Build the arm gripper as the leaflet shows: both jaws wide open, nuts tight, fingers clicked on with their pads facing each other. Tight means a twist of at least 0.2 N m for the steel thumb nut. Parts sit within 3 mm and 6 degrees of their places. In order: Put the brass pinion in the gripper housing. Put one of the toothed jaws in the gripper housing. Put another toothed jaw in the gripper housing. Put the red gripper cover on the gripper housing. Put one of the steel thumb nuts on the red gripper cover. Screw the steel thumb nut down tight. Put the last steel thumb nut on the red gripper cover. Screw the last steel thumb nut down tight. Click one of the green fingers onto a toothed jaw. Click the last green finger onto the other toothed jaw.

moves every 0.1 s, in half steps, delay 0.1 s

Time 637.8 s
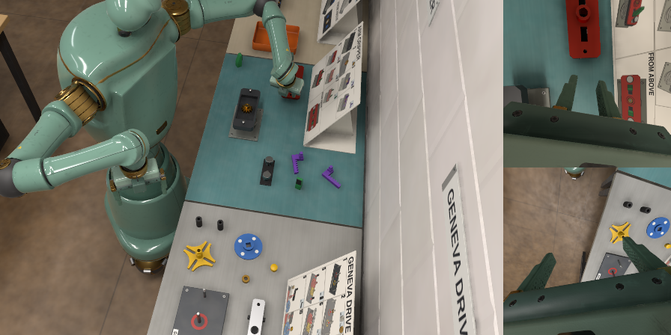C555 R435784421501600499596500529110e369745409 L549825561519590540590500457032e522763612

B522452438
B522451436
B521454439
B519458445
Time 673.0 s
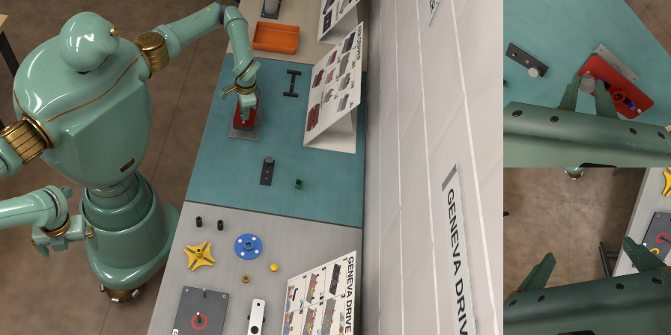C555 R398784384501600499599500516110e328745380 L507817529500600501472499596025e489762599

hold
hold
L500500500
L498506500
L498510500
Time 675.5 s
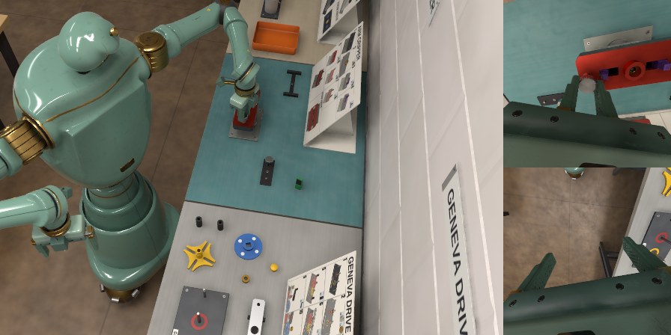C555 R398784384501600499599500516110e328745380 L507820530501600500562499579025e488763600

L498500500500616500500
L498500500500618500500
L498500500500616500500
L498500500500616500500
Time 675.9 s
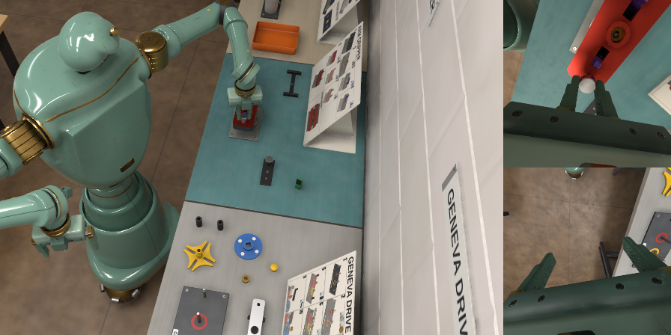C555 R398784384501600499599500516110e328745380 L507820530501600500600499507025e489763599

L498500500500616500500
L496500500500614500500
L496500500500616500500
L498498500500616500500
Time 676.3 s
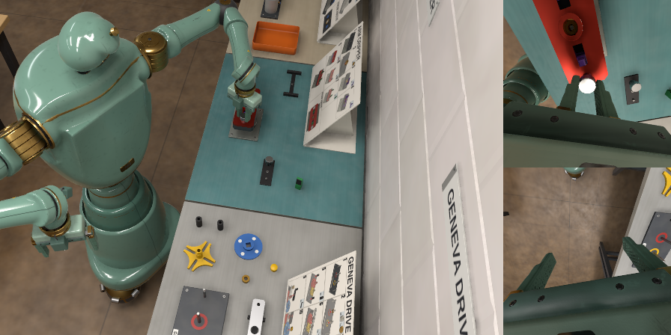C555 R399784384500600499599500516110e328745380 L507820530500600499572499431025e489763599

L498498500500618500500
L498498500500616500500
L498498500500616500500
L498498502500616500500
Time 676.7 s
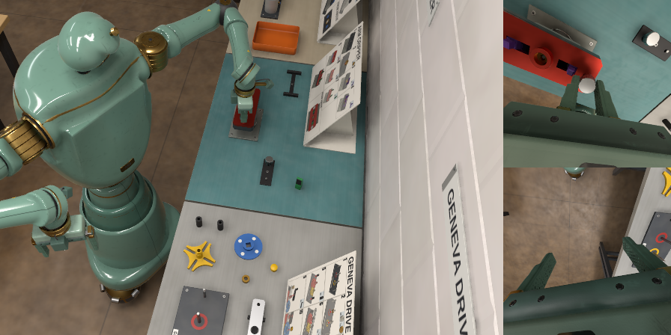C555 R399784384500600499599500516110e328745380 L508820529500600500497500400025e489763599

L498498502500616500500
L498498502500616500500
L498498500500602500500
L498498500500524500500
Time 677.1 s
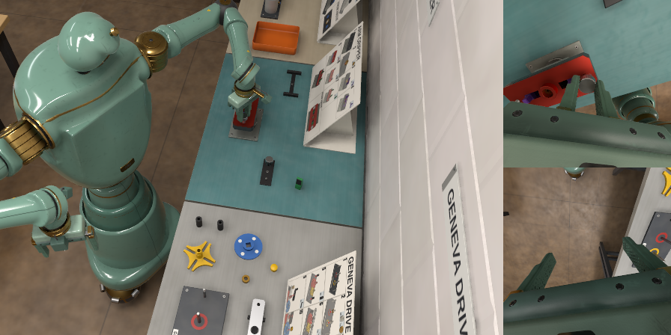C555 R399784384500600499599500516110e328745380 L508820529499600500424500435025e489763599

L498498500500440500515
L498498500500394500510
L498498502500382500500
L500500502500382500500
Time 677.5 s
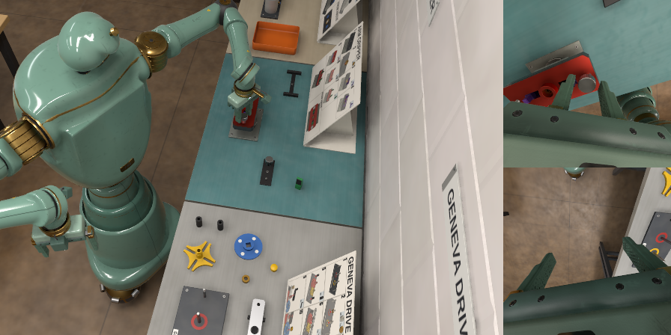C555 R398784384501600499599500516110e328745380 L507820529499600500438500421035e489763599

L500500500500384500500
L500498500500384500500
L500498500500384500500
L500498500500384500500
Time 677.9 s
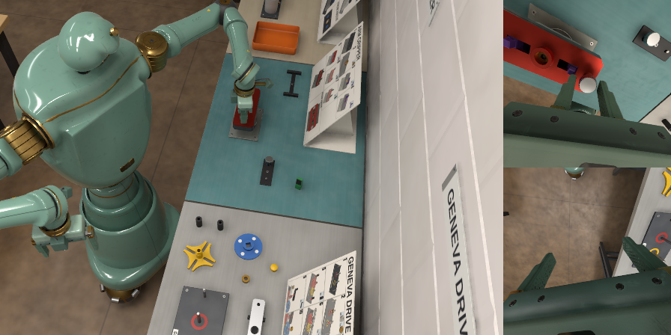C555 R398784384501600499599500516110e328745380 L508820530500600499518499402035e488763600

L500498500500384500500
L500498500500386500500
L502498500500384500500
L500498500500384500500
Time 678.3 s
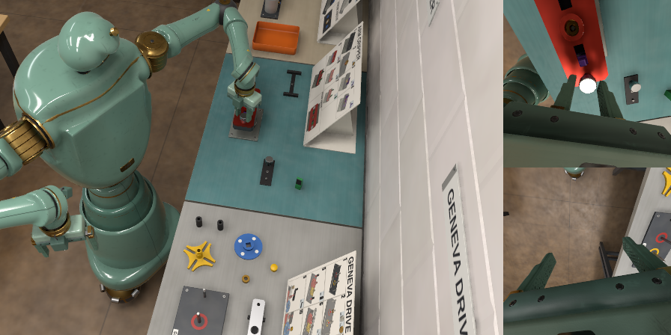C555 R398784384501600499599500516110e328745380 L507820530500600499585499447035e488763600

L500498500500384500500
L498498500500384500500
L500498500500384500500
L500500500500386500500
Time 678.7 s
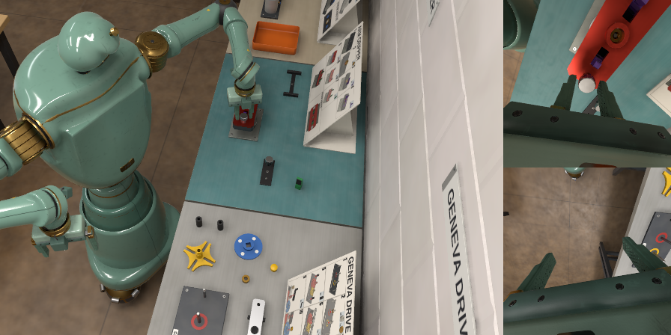C555 R398784384501600499599500516110e328745380 L507819530501600500596499529035e488763600

L498500500500384502500
L498498500500384502500
L500498500500384500500
L500500500500384498500
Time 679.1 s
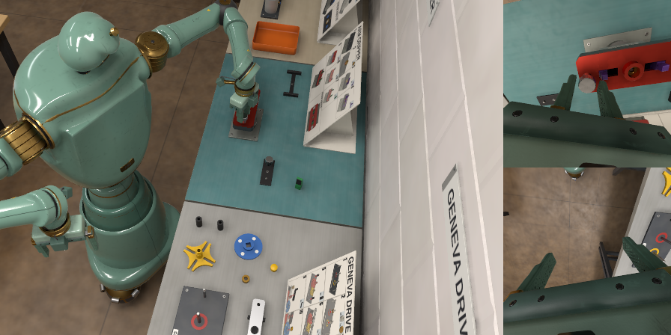C555 R398784384501600499599500516110e328745380 L506819530500600501543499590035e489763599

L498500500500400500500
L498500500500478500500
L500500502500562500465
L500500502500608500500
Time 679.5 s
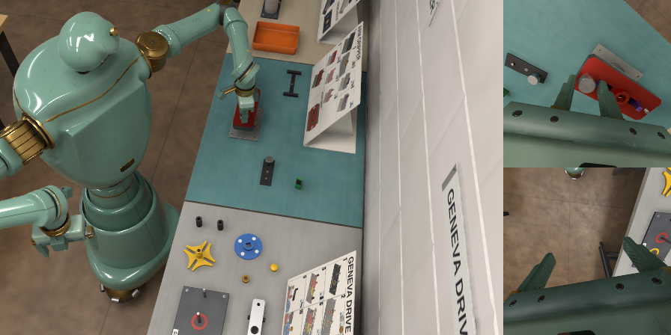C555 R398784384501600499599500516110e328745380 L506819529500600501487499599035e489764599

L498500500500616500500
L498498500500616500500
L500498500500616500500
L498498500500616500500
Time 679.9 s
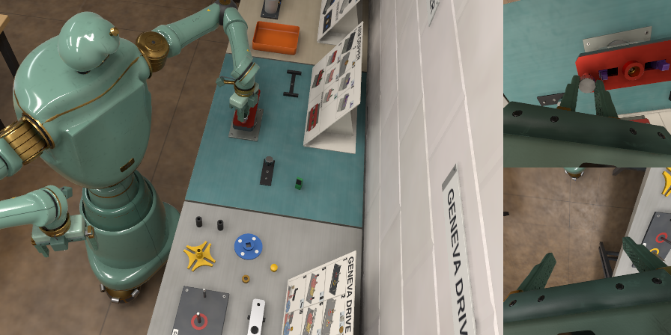C555 R399784384500600499599500516110e328745380 L507819530501600501562499579025e489764600

L498498500500616500500e502498500
L498498500500616500500
L498498500500616500500
L498498500500616500500
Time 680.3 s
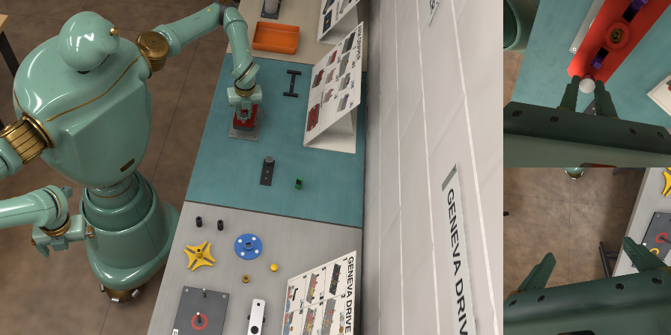C555 R399784384500600499599500516110e328745380 L507820530501600500600499507025e488763600

L498498498500616500500
L498498498500616500500
L498498498500616500500
L498498500500616500500
